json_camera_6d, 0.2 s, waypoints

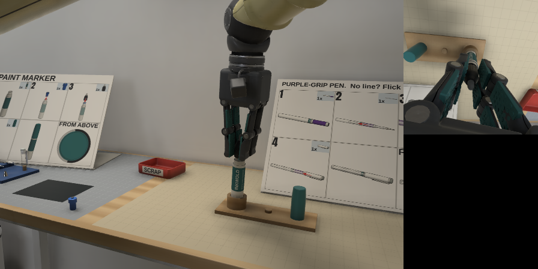R 75 24 619, -3 95 30, -84 -19 52, 18. Camera 269, 2 -98 -18
{"arm": {"position": [0.075, 0.024, 0.619], "rotation": [-0.549, 0.230, -0.804, -0.835, -0.189, 0.516], "gripper": 0.018}}

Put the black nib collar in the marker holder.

{"arm": {"position": [0.074, 0.020, 0.616], "rotation": [-0.151, 0.288, -0.946, -0.988, -0.081, 0.133], "gripper": 0.000}}
